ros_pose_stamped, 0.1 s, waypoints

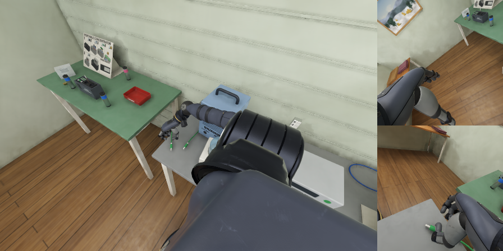R 440 -419 85, -14 22 -97, 84 54 0, 13, tips 17 26 106, 18 66 107, 6 43 74, -10 40 66, -21 39 59. L 430 218 523, 0 0 -100, -100 0 0, 96, tips 15 12 123, 21 -106 124, 4 -106 125, -13 -107 122, -28 -104 102. Base. Head -58 50. Camera 91 -65 790, 34 -55 -77, -85 -53 0
right_pose: {position: {x: 0.4400, y: -0.4192, z: 0.0849}, orientation: {x: -0.475, y: -0.871, z: -0.063, w: 0.114}}
right_gripper: {position: 0.0134}
right_thumb: {thumb_x: 0.0174, thumb_y: 0.0265, thumb_z: 0.1059}
right_index: {index_x: 0.0176, index_y: 0.0665, index_z: 0.1072}
right_middle: {middle_x: 0.0063, middle_y: 0.0433, middle_z: 0.0744}
right_ring: {ring_x: -0.0098, ring_y: 0.0401, ring_z: 0.0657}
right_little: {little_x: -0.0214, little_y: 0.0387, little_z: 0.0593}
left_pose: {position: {x: 0.4301, y: 0.2184, z: 0.5226}, orientation: {x: 0.707, y: -0.707, z: 0.000, w: 0.000}}
left_gripper: {position: 0.0960}
left_thumb: {thumb_x: 0.0151, thumb_y: 0.0120, thumb_z: 0.1231}
left_index: {index_x: 0.0211, index_y: -0.1057, index_z: 0.1242}
left_middle: {middle_x: 0.0040, middle_y: -0.1062, middle_z: 0.1253}
left_ring: {ring_x: -0.0125, ring_y: -0.1069, ring_z: 0.1216}
left_little: {little_x: -0.0281, little_y: -0.1044, little_z: 0.1022}
base: {forward: 0.0000, left: 0.0000, turn_left: 0.000}
head: {pan: -1.011, tilt: 0.872}

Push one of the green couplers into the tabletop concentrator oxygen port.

right_pose: {position: {x: 0.4392, y: -0.4255, z: 0.0603}, orientation: {x: -0.478, y: -0.869, z: -0.064, w: 0.114}}
right_gripper: {position: 0.0140}
right_thumb: {thumb_x: 0.0175, thumb_y: 0.0262, thumb_z: 0.1060}
right_index: {index_x: 0.0174, index_y: 0.0671, index_z: 0.1073}
right_middle: {middle_x: 0.0063, middle_y: 0.0434, middle_z: 0.0747}
right_ring: {ring_x: -0.0099, ring_y: 0.0410, ring_z: 0.0661}
right_little: {little_x: -0.0206, little_y: 0.0388, little_z: 0.0601}
left_pose: {position: {x: 0.4297, y: 0.2186, z: 0.5227}, orientation: {x: 0.707, y: -0.707, z: 0.000, w: 0.000}}
head: {pan: -1.008, tilt: 0.871}
